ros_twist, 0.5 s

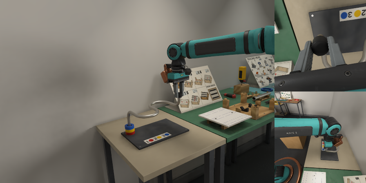R 611 -112 212, 1 0 -100, 40 91 0, 28. Camera 251 832 501, 53 -81 -25, -84 -53 -9

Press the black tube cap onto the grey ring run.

twist: {linear: {x: 0.002, y: -0.001, z: 0.003}, angular: {x: 0.00, y: 0.00, z: 0.00}}
gripper: {position: 0.018}
